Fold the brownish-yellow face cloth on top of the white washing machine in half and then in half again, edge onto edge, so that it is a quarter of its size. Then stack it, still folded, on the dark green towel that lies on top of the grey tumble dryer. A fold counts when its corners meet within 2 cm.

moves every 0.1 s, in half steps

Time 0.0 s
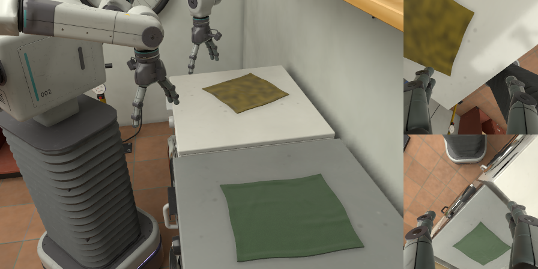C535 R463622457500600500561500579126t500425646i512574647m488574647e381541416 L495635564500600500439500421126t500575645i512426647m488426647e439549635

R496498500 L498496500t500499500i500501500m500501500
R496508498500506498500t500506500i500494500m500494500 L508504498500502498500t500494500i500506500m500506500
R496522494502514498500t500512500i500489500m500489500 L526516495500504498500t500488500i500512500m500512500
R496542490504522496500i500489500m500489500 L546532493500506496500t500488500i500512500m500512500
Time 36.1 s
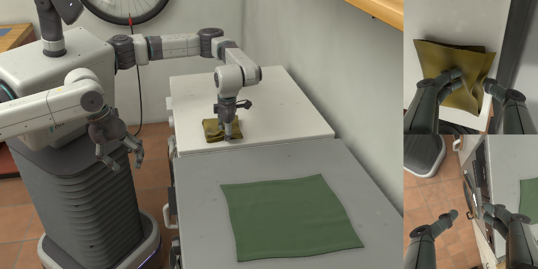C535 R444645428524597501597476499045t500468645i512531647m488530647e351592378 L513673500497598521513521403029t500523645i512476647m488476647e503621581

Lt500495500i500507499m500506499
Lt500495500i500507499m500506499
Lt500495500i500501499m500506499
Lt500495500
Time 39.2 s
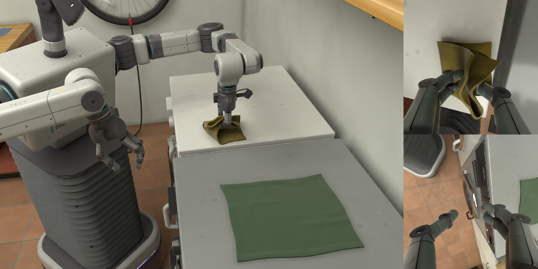C535 R444645428524597501597476499045t500468645i512531647m488530647e351593378 L513663501497598522513522403002t500500643i512481645m488481645e503615581

hold
L502510500
L504520498
L506528496
L506528496
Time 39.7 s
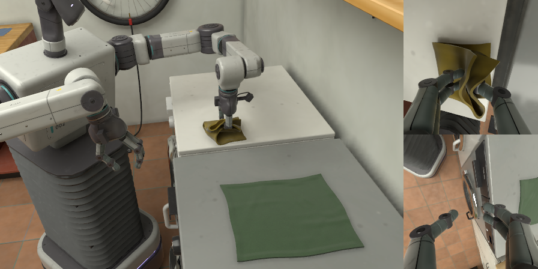C535 R444645428524597501597476499045t500468645i512531647m488530647e350593378 L514666500497598522512522403002t500500643i512481645m488481645e503617581

L504524498
L502516500
L500508500
hold
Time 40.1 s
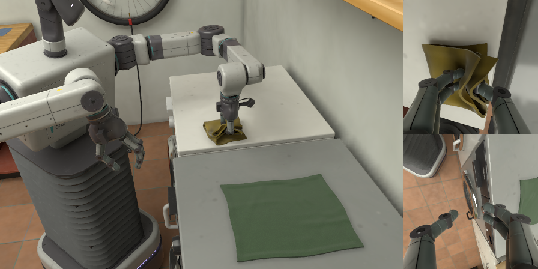C535 R444645428524597501597476499045t500468645i512531647m488530647e350593378 L515671500497598522512522403002t500500643i512481645m488481645e503618580

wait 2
Lt500480485i500520492m500520492
L498496498t500500496i500507497m500507497
Lt500524502i500491501m500491501
L500494498t500529502i500485501m500485501
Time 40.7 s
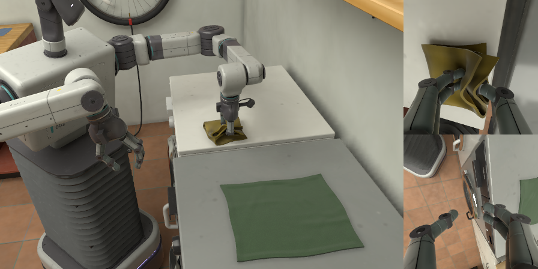C535 R444645428524597501597476499045t500468645i512531647m488530647e350593378 L515671499497598522512522403008t500506643i512481645m488482645e503618580

L500494498t500533502i500483501m500483501
L498494496t500519501i500490501m500490501
L498494496t500507500
L500492496
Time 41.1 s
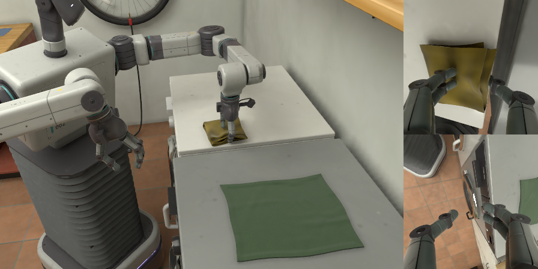C535 R444645428524597501597476499045t500468645i512531647m488530647e350593378 L515670499497598522512522403052t500536645i512466647m488466647e503618579

L500490496i500501500m500501500
L498490496t500499500i500501500m500501500
L498490496
L500488494
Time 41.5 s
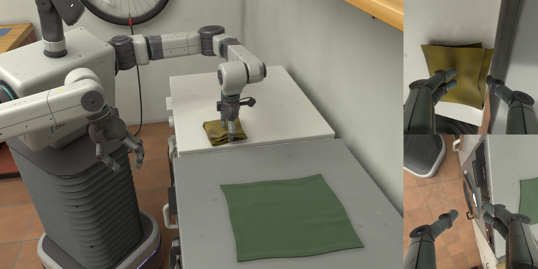C535 R444645428524597501597476499045t500468645i512531647m488530647e350593378 L516669498497598522513522403051t500535645i512467647m488467647e504618578

L500480492
L500472490502500500500
L498466488508496502500e505476466
L498466488514492502500e505464458
